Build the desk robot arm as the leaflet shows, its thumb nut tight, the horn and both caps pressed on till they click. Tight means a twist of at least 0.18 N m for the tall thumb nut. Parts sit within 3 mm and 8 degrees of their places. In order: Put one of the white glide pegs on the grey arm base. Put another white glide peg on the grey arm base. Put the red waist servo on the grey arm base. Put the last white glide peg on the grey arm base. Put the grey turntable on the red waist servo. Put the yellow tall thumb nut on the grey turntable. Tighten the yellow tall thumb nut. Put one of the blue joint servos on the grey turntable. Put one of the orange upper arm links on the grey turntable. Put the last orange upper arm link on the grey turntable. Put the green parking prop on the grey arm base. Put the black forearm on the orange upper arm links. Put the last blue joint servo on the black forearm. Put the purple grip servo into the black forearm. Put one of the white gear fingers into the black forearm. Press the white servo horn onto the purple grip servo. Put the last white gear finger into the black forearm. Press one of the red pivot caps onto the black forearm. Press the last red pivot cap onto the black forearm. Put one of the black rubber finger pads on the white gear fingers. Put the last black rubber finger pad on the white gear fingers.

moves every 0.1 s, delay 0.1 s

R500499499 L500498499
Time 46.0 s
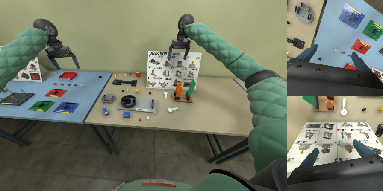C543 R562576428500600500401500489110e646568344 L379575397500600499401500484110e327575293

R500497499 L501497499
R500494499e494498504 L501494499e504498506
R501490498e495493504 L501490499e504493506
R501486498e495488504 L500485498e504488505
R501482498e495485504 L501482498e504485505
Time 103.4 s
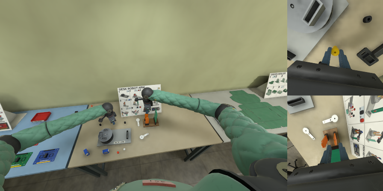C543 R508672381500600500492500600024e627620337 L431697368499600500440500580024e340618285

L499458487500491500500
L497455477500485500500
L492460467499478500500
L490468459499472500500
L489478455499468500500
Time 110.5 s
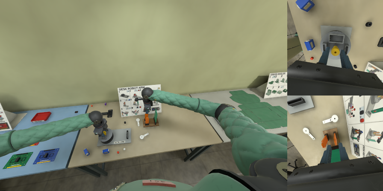C543 R508672381500600500492500600024e627621337 L422684337499600499494501600034e323603268

L502499499500441500500
L501499499500441500500e505514496
L501499499500441500500
L501499499500442500500
L501499499500441500500
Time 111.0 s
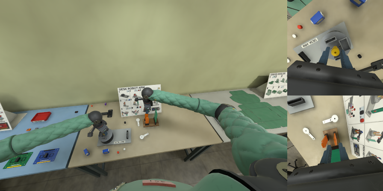C543 R508672381500600500492500600024e627621337 L424684337500600499410500544034e325609264

L502499499501441501500
L501499499500445501466e507515496
L501499499500465500500
L501498499500485500500
hold
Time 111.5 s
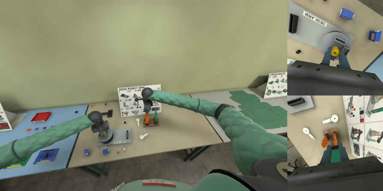C543 R508672381500600500492500600024e627621337 L425684338500600499407500463024e327616259

L501499499
hold
hold
L501499499500523500500
L501499499500546500500
L501499499500559500500
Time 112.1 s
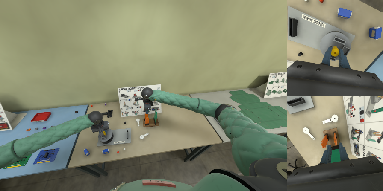C543 R508672381500600500492500600024e627621337 L425684338500600499402500482023e327616260

L501498499500560500500e497485514
L501498499500559500500
L501499500500559500500
L501499500501559500500
L501499500501560500500
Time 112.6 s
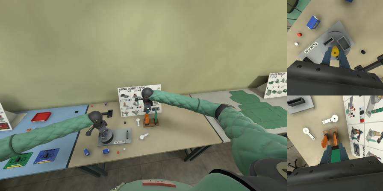C543 R508673381500600500492500600024e627621337 L423684337499600499435500576023e324608264

L502499500501560500500e499487514
L502499500500558500500
L502499500500559499500
L502498499500558499500
L502499499501560499500
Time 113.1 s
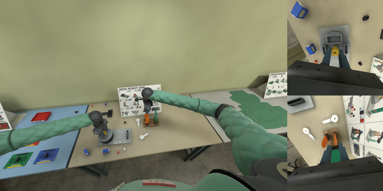C543 R508672381500600500492500600024e627621337 L422684338499600500534501594023e323601269

L502499499501559500500e500488512
L501498499500559500500
L501498499500560500500
L501498499500559499500
L502498499500559499500e501487513
